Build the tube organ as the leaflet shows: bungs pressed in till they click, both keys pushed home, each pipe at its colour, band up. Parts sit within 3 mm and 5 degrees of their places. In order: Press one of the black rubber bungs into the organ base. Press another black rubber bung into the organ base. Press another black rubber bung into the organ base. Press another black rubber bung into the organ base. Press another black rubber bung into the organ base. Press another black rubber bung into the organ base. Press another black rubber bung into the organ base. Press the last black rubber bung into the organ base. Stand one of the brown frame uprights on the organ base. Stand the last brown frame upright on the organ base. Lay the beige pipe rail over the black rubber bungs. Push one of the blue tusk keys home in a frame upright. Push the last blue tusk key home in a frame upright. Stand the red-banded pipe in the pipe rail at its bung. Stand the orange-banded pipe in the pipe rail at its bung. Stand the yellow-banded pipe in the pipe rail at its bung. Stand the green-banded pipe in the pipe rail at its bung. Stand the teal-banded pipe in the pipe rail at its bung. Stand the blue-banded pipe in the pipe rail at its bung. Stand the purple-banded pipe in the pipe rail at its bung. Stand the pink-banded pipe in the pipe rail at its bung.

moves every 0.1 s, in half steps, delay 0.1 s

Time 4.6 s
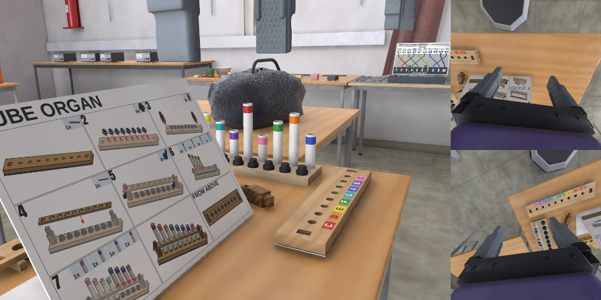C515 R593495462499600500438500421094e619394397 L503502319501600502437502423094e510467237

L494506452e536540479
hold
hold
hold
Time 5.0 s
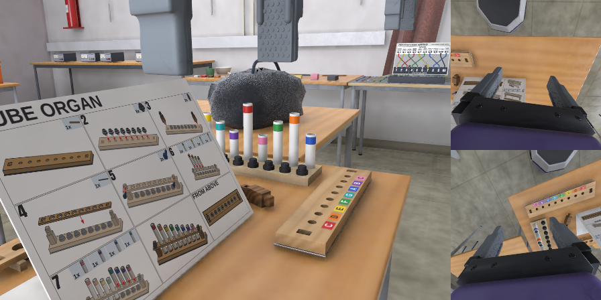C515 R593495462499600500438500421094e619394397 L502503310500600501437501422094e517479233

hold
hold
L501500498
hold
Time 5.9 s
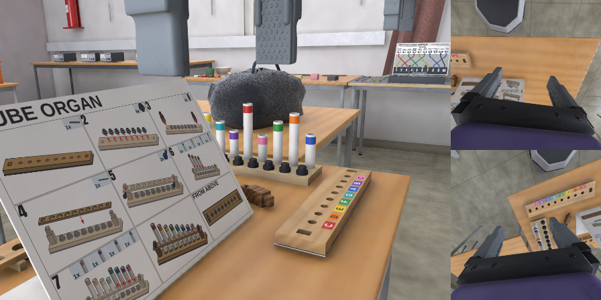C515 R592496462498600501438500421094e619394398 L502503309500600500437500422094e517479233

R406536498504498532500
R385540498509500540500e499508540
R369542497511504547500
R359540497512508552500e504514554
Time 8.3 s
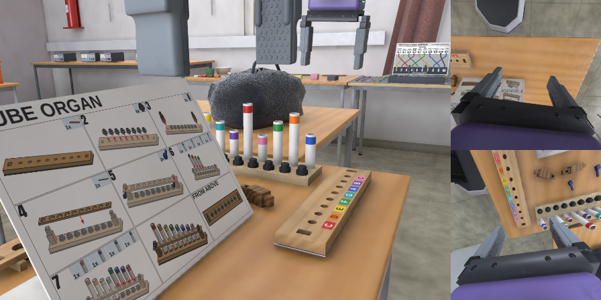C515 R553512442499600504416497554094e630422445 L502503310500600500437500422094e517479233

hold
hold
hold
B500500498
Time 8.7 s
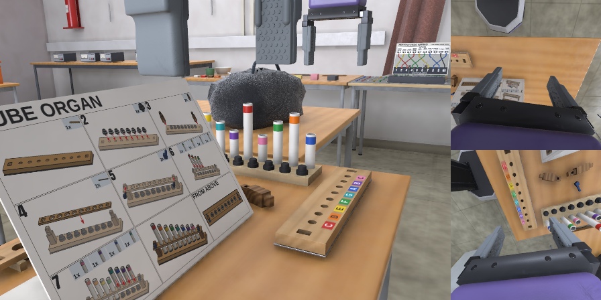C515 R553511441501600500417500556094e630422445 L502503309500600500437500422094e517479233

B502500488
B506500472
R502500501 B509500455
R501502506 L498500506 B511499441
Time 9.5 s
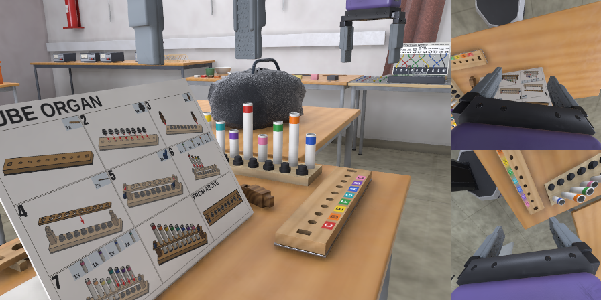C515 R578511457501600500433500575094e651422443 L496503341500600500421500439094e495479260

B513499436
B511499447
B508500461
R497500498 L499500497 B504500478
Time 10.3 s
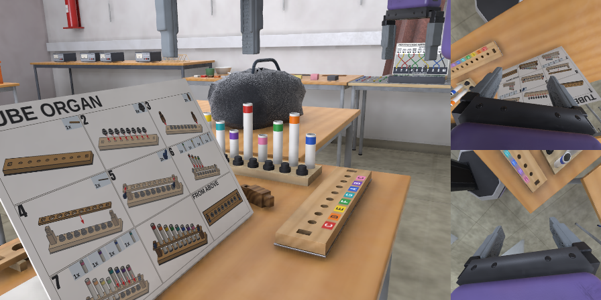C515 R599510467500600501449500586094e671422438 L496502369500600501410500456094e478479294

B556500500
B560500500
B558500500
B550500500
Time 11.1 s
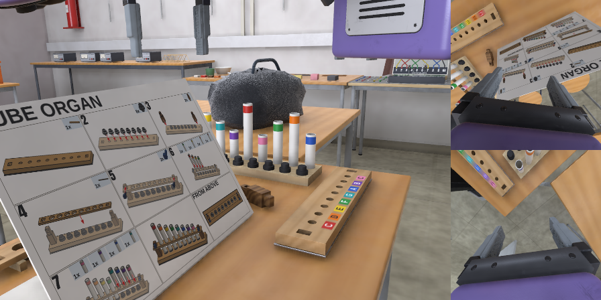C515 R582512501501600499449501586094e654422471 L480503404500600500410500456094e462479327

B504500529
B507500545
R492502504 L493502503 B509501558
B511501568
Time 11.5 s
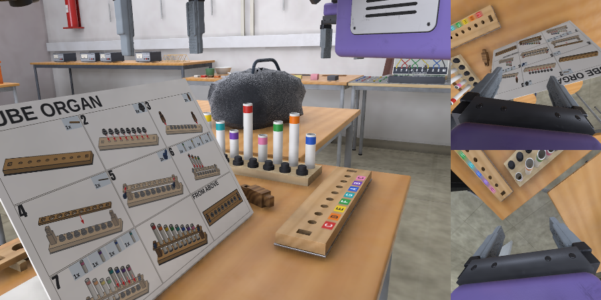C515 R570511500500600500441500581094e646422477 L477502394500600500415500448094e465479319

R496500499 B512501574
B513501578
R501498496 B513501579
B513501576
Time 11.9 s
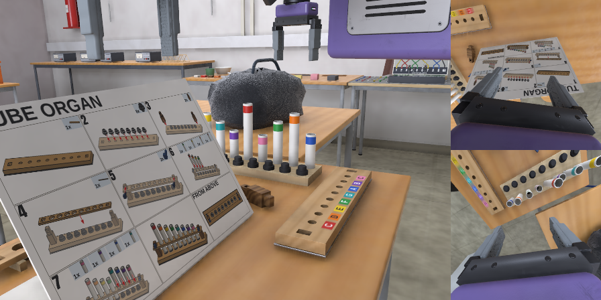C515 R540511498501600500426500567094e621422490 L472503374500600500427500431094e475479299

R499502502500498500500 B512501569
B510501559
B508500547
B505500533
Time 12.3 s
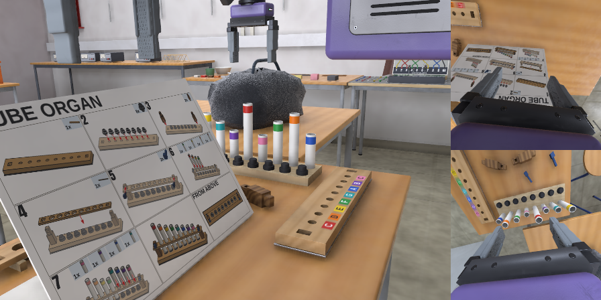C515 R515511491501600500414501552094e594422498 L470503357500600500441500419094e489479283

R504498501 B503500518
hold
R505500503500502500500 L502500504
hold
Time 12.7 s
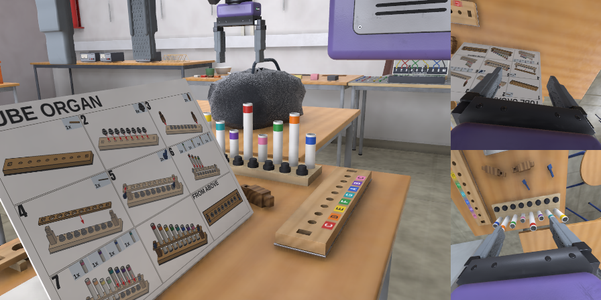C515 R509511488501600500412500547094e585422500 L471503352500600500445500416094e494479278

hold
hold
hold
hold
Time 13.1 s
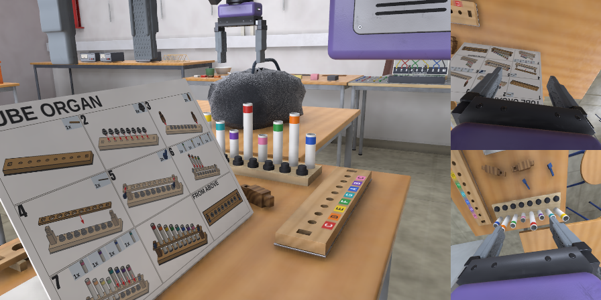C515 R510511489501600501412500548094e586422500 L471503353500600500445500416094e494479278

hold
hold
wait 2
R492510504500500500493
R483520510500500500487
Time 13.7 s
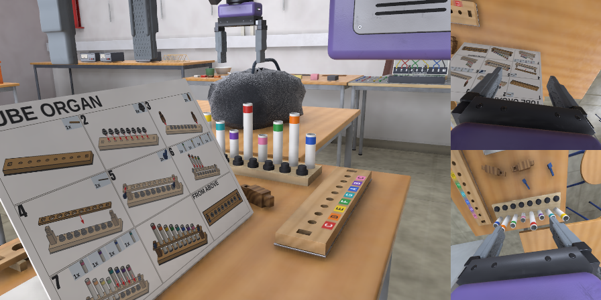C515 R510511489501600501412500548094e586422500 L471503353500600500445500416094e494479278

R469534517
R454546524500500500493
R438558533
R428566538500500500493
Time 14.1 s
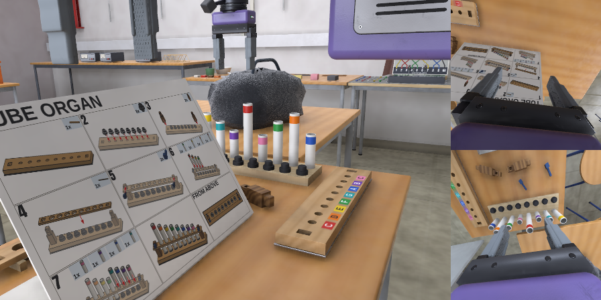C515 R505516491501600500413501548074e581424500 L471503353500600500445500416094e494479278

R420572542
R415576546501500503494
R416580544
R420584542501498503493
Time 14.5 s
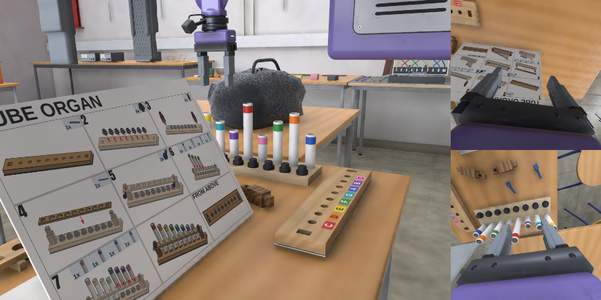C515 R493527498501600500413501548061e569432500 L471503353500600500445500416094e494479278

R433594534
R445602527502500501493
R460610523
R470610523502500501494
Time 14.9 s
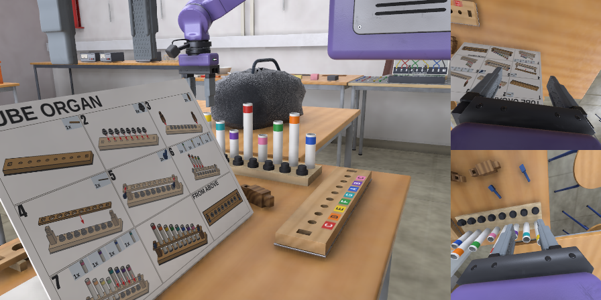C515 R483541503501600500412501548047e557445498 L471503353500600500445500416094e494479278

R478604518
R481594516501500503493
R486578513
R489560509
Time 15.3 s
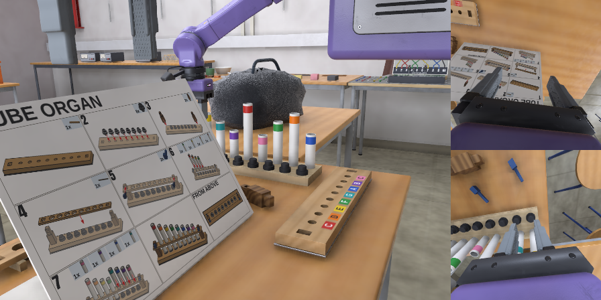C515 R479557505501600500412501548034e551458496 L471503353500600500445500416094e494479278

R493538507
hold
hold
hold
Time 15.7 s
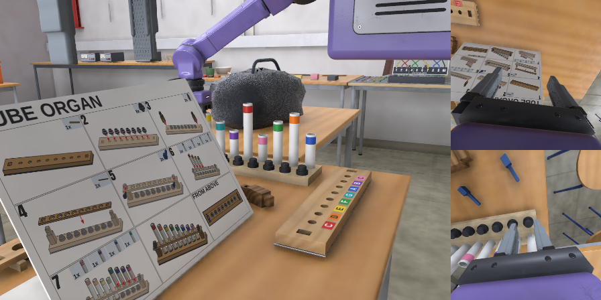C515 R478563507501600500413500548034e549464494 L471503353500600500445500416094e494479278

hold
R501506503
R501514506
R502522508
R503530509
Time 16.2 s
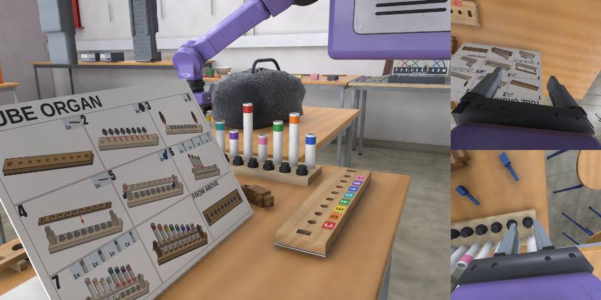C515 R478564507501600500413500548034e549465494 L471503353500600500445500416094e494479278

R502536511
R502544511
R500544510
R501542506
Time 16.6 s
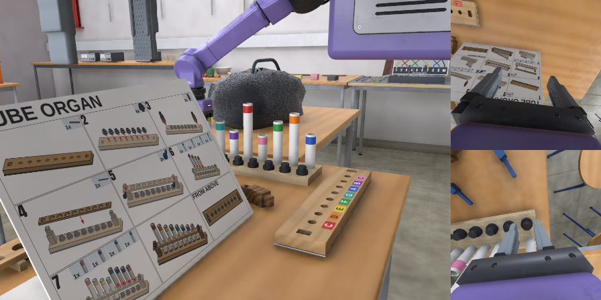C515 R478570509501600500413500548034e548469493 L471503353500600500445500416094e494479278

R502534504
R502526501
hold
R500508500
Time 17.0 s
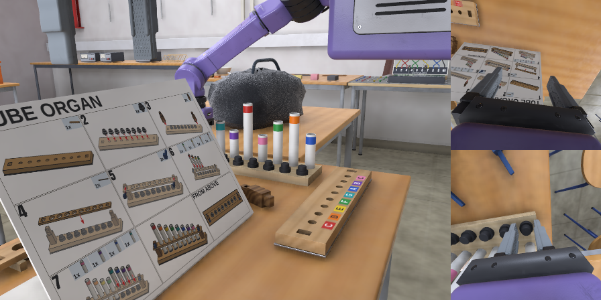C515 R478575509501600500413500548034e547474491 L471503353500600500445500416094e494479278

hold
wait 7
R500498500
R500496500
hold
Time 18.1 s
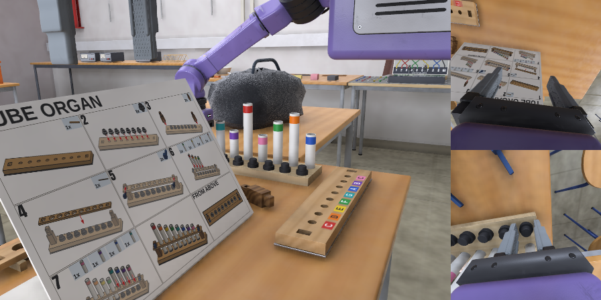C515 R478575509500600500412500548034e547475491 L471503353500600500445500416094e494479278

hold
hold
R500500500500498500466
hold
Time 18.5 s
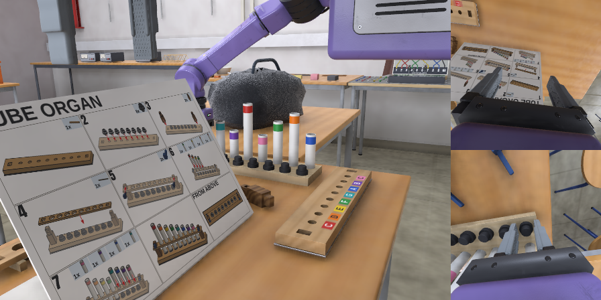C515 R478575509500600500412500548031e547475491 L471503353500600500445500416094e494479278

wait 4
R500498500
hold
hold
hold
R500500500500500500515
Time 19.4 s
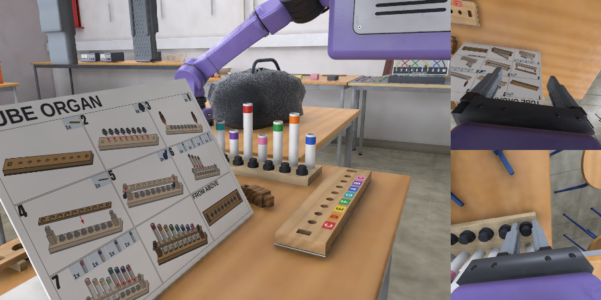C515 R478575509500600500412500548027e547475491 L471503353500600500445500416094e494479278

R500500500500500500506
hold
hold
hold
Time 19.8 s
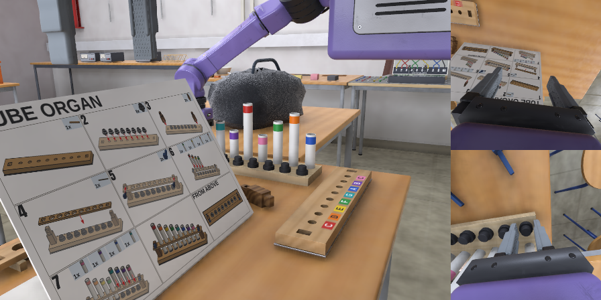C515 R478575509500600500412500548033e547475491 L471503353500600500445500416094e494479278

hold
hold
R502496501
R502494501
R502492501
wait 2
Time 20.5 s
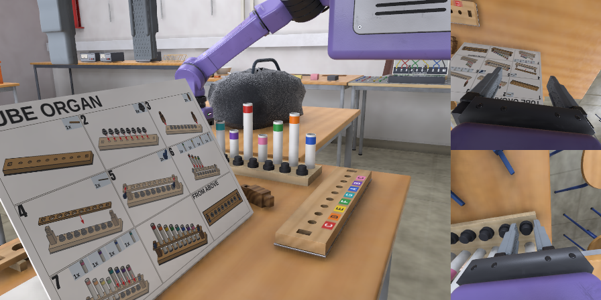C515 R478574509500600501412500548033e547474491 L471503353500600500445500416094e494479278

hold
R500500500500500500467
hold
hold
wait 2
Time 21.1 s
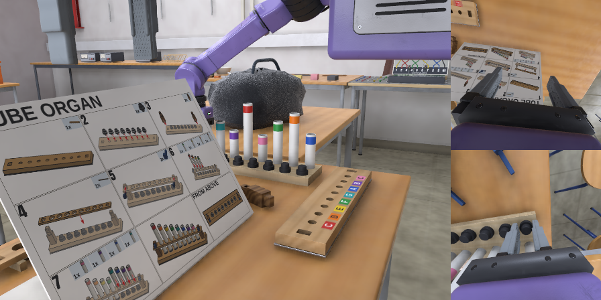C515 R478574509500600501412500548019e547474491 L471503353500600500445500416094e494479278

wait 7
R500488500
R500474500
R500450500500502500500e505452511
R503434495
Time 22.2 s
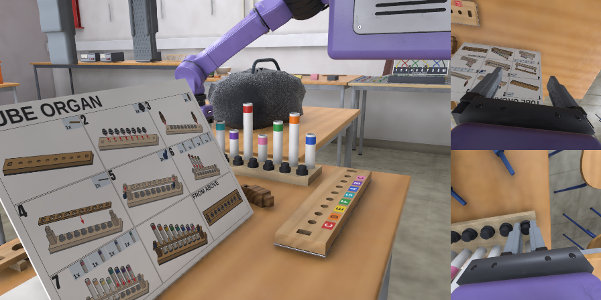C515 R478572509500600501412500548019e547473492 L471503353500600500445500416094e494479278

R526432479
R554442457
R578462437
R591480422
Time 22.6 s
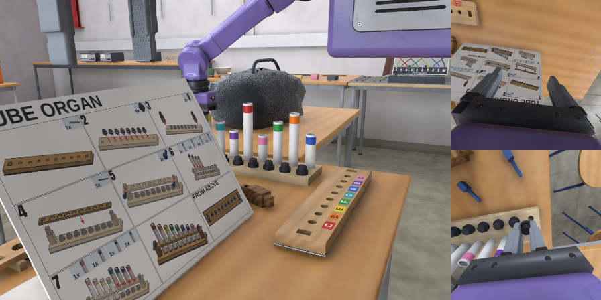C515 R482563506500600501412499548019e550462496 L471503353500600500445500416094e494479278

R596492418
R597498416
R598498417
R601498417e534448507
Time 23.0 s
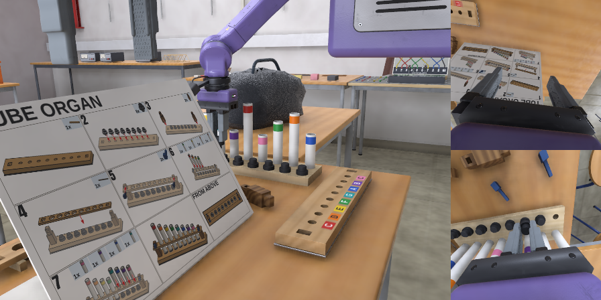C515 R496561494500600501412499548019e559451501 L471503353500600500445500416094e494479278

R604496416
R604498416
R602500415
R598502415
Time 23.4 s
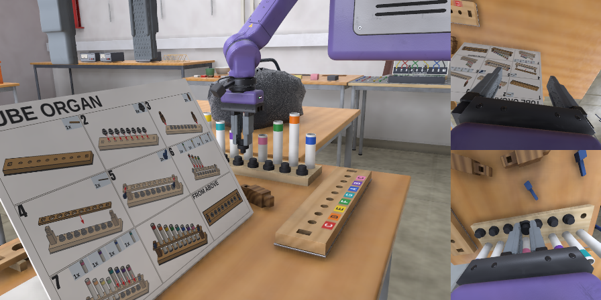C515 R512561482500600501412499548019e564443502 L471503353500600500445500416094e494479278

R595504412
R593504411
R588504405
R581504400
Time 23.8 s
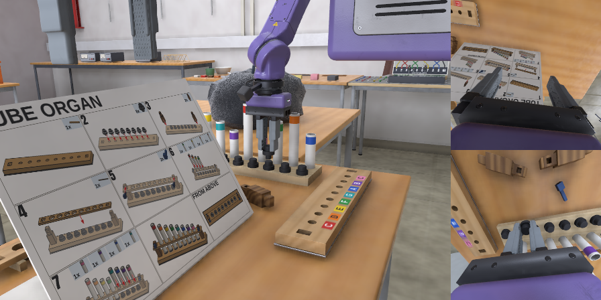C515 R526561469500600501412500548019e565439501 L471503353500600500445500416094e494479278

R571506394500500500500
R560508386
R546508381
R531504373
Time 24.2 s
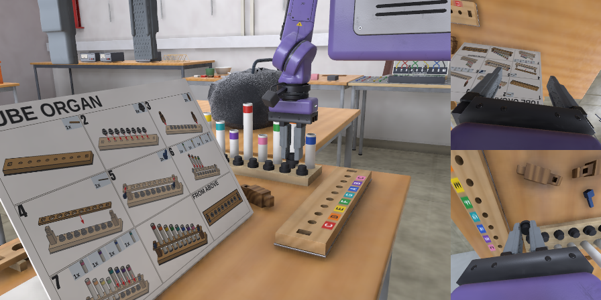C515 R537562453500600501412500548019e561439498 L471503353500600500445500416094e494479278

R517500373
R505498372
R495498373
R489500371
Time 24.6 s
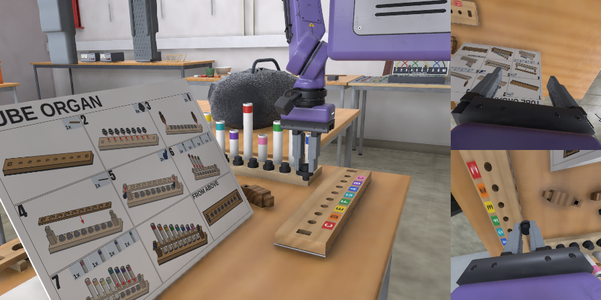C515 R540562431500600501412500548019e547447489 L471503353500600500445500416094e494479278

R487502372
R485502373
R487504382
R490504396
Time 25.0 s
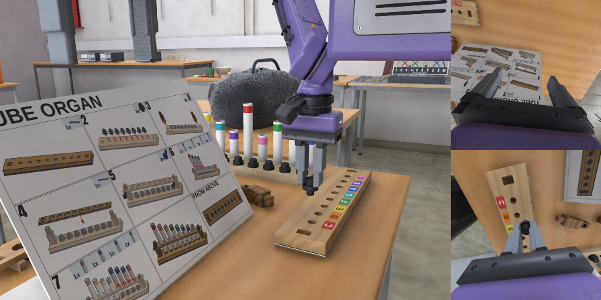C515 R538563414501600502412500548019e538452480 L471503353500600500445500416094e494479278

R492512424
R494520452
R496520478
R497514491
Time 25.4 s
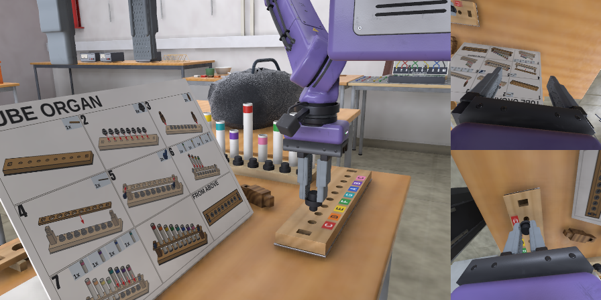C515 R537565402500600501412500548019e532458469 L471503353500600500445500416094e494479278

hold
hold
hold
R499502502
R501504503
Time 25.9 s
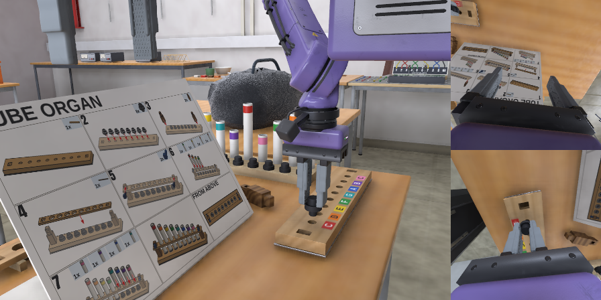C515 R537566402500600501412500548019e531459468 L471503353500600500445500416094e494479278

R499508504
R499510504
R498510506
R498510506
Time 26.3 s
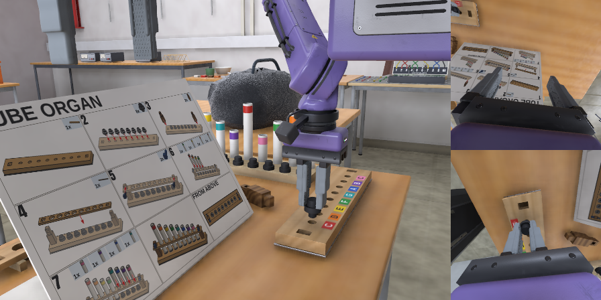C515 R537567402500600501412500548019e531460468 L471503353500600500445500416094e494479278

hold
hold
hold
hold
hold
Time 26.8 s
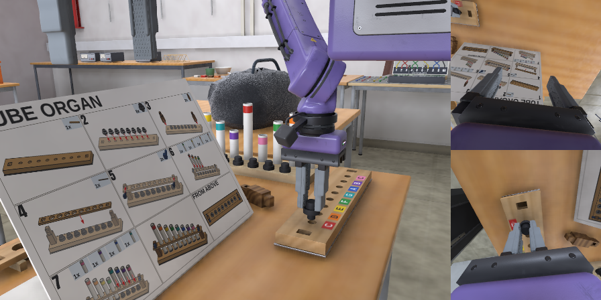C515 R536568403500600501412500548019e531461468 L471503353500600500445500416094e494479278

R500502500
hold
R502506501498498499500
R502506501
R502508501
R500508500
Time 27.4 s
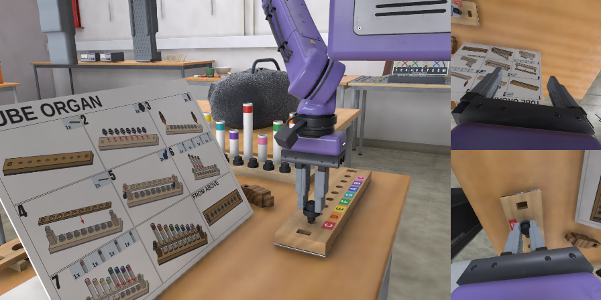C515 R536569403501600500412500548019e532461469 L471503353500600500445500416094e494479278

R500510500
R500510500
R500510500
R499500502
